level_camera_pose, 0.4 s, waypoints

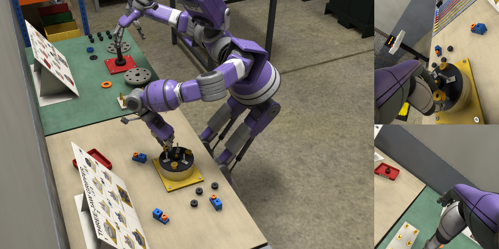R -266 879 1648, 0 100 0, -90 0 -43, 96, tips 15 -12 123, 21 106 124, 4 106 125, -13 107 122. L -107 1105 1206, 16 97 18, -74 0 67, 11, tips 15 -30 124, 15 -66 125, 7 -45 62, -10 -43 56. Base. Camera 1211, -1 64 77, 100 2 0
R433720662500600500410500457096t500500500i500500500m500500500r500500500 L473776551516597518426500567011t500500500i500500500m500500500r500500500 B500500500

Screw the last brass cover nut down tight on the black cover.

L473779551516597518426500567000t502485495i503515495
